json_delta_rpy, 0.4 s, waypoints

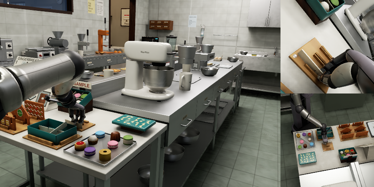R 648 -216 24, 0 0 -100, 87 -49 -1, 0, tips 13 31 104, 18 42 105, 3 43 105, -12 41 104. Base. Camera -407 -485 441, 97 -2 -25, -1 -100 4

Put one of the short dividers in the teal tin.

{"arm": {"position": {"x": -2.4, "y": 3.0, "z": 32.0}, "rotation": {"roll": -0.5, "pitch": 0.0, "yaw": -2.4}, "thumb": {"thumb_x": 1.9, "thumb_y": 13.9, "thumb_z": -4.5}, "index": {"index_x": -0.1, "index_y": -6.4, "index_z": -2.3}, "middle": {"middle_x": 0.8, "middle_y": -4.5, "middle_z": -1.5}, "ring": {"ring_x": 1.3, "ring_y": -3.9, "ring_z": -2.5}}, "base": {"forward": -0.1, "left": 0.0, "turn_left": 0.0}}
